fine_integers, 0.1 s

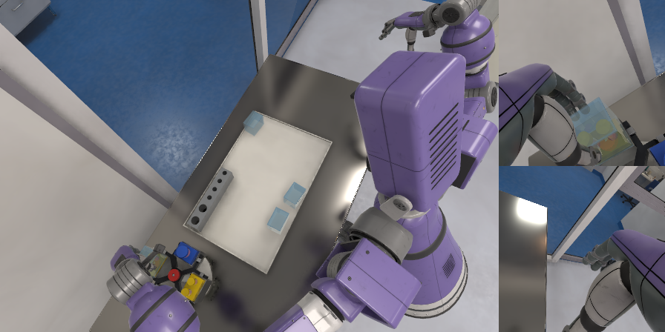R 323 -517 283, 0 0 -100, 96 -27 0, 96, tips 15 -12 123, 21 106 124, 4 106 125, -12 107 122. L 497 508 218, -6 -2 -100, -98 -19 6, 44, tips 15 -15 125, 24 -74 125, 6 -74 125, -10 -43 56. Base. Camera 150 319 1030, 34 -25 -91, -76 -64 -11
32272,-51708,28275,24948,19009,-10,9600,1504,-1200,12308,2108,10567,12423,400,10620,12530,-1250,10670,12162,49736,50840,21809,23843,-19624,-459,4412,1513,-1513,12454,2416,-7435,12543,633,-7414,12543,-996,-4325,5562,0,0,0

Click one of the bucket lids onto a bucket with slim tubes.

32277,-51715,28268,24949,19010,-10,9600,1493,-1193,12310,2113,10562,12425,393,10616,12531,-1256,10666,12164,49859,50885,21657,23949,-19713,-279,2921,1737,-4527,11735,2257,-5945,12241,601,-5897,12030,-994,-4329,5555,6,-1,0
